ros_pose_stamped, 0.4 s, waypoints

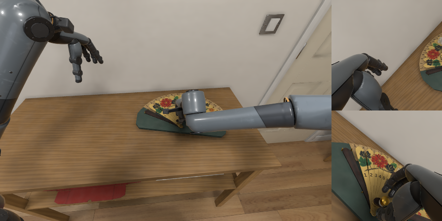R 586 11 82, 2 0 -100, 98 20 2, 32, tips 17 22 124, 26 71 125, 6 71 124, -13 40 67. L 515 320 346, 0 0 -100, -100 0 0, 96, tips 17 13 122, 29 -106 123, 6 -107 125, -18 -107 121. Base. Head 8 45. Camera 130 12 583, 70 10 -71, 14 -99 0
right_pose: {position: {x: 0.5858, y: 0.0114, z: 0.0823}, orientation: {x: 0.634, y: 0.773, z: 0.008, w: 0.009}}
right_gripper: {position: 0.0322}
right_thumb: {thumb_x: 0.0171, thumb_y: 0.0222, thumb_z: 0.1235}
right_index: {index_x: 0.0257, index_y: 0.0711, index_z: 0.1245}
right_middle: {middle_x: 0.0056, middle_y: 0.0707, middle_z: 0.1242}
right_ring: {ring_x: -0.0131, ring_y: 0.0404, ring_z: 0.0666}
left_pose: {position: {x: 0.5154, y: 0.3199, z: 0.3460}, orientation: {x: 0.707, y: -0.707, z: 0.000, w: 0.000}}
left_gripper: {position: 0.0960}
left_thumb: {thumb_x: 0.0168, thumb_y: 0.0126, thumb_z: 0.1220}
left_index: {index_x: 0.0291, index_y: -0.1060, index_z: 0.1235}
left_middle: {middle_x: 0.0056, middle_y: -0.1069, middle_z: 0.1246}
left_ring: {ring_x: -0.0180, ring_y: -0.1070, ring_z: 0.1210}
base: {forward: 0.0000, left: 0.0000, turn_left: 0.000}
head: {pan: 0.145, tilt: 0.791}

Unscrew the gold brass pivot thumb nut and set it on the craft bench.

right_pose: {position: {x: 0.5866, y: 0.0118, z: 0.0805}, orientation: {x: 0.823, y: 0.568, z: 0.010, w: 0.009}}
right_gripper: {position: 0.0325}
right_thumb: {thumb_x: 0.0172, thumb_y: 0.0222, thumb_z: 0.1234}
right_index: {index_x: 0.0256, index_y: 0.0710, index_z: 0.1244}
right_middle: {middle_x: 0.0056, middle_y: 0.0715, middle_z: 0.1239}
right_ring: {ring_x: -0.0133, ring_y: 0.0405, ring_z: 0.0660}
left_pose: {position: {x: 0.5156, y: 0.3192, z: 0.3454}, orientation: {x: 0.707, y: -0.707, z: 0.000, w: 0.000}}
